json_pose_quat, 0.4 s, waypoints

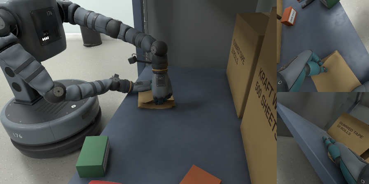R 468 178 173, 40 27 -88, 73 48 48, 30, tips 56 103 75, 26 142 99, 5 155 101, -19 144 98, -40 123 86. L 526 31 246, -14 41 -90, -28 86 43, 0, tips 15 -40 126, 16 -53 126, 6 -45 63, -10 -43 56, -22 -42 51. Camera 674 -609 681, -29 81 -51, 95 29 -7
{"right": {"position": [0.468, 0.178, 0.173], "rotation": [0.117, 0.458, 0.853, 0.220], "gripper": 0.030, "thumb": [0.056, 0.103, 0.075], "index": [0.026, 0.142, 0.099], "middle": [0.005, 0.155, 0.101], "ring": [-0.019, 0.144, 0.098], "little": [-0.040, 0.123, 0.086]}, "left": {"position": [0.526, 0.031, 0.246], "rotation": [0.036, 0.156, -0.963, -0.219], "gripper": 0.000, "thumb": [0.015, -0.040, 0.126], "index": [0.016, -0.053, 0.126], "middle": [0.006, -0.045, 0.063], "ring": [-0.010, -0.043, 0.056], "little": [-0.022, -0.042, 0.051]}}

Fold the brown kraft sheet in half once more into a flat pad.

{"right": {"position": [0.465, 0.177, 0.167], "rotation": [0.117, 0.458, 0.854, 0.216], "gripper": 0.029, "index": [0.026, 0.141, 0.100], "middle": [0.005, 0.153, 0.102], "ring": [-0.018, 0.143, 0.100], "little": [-0.040, 0.123, 0.085]}, "left": {"position": [0.528, 0.025, 0.251], "rotation": [0.036, 0.155, -0.967, -0.200], "gripper": 0.011, "thumb": [0.015, -0.026, 0.125], "index": [0.015, -0.068, 0.126], "middle": [0.006, -0.044, 0.071], "ring": [-0.010, -0.040, 0.063], "little": [-0.021, -0.040, 0.058]}}
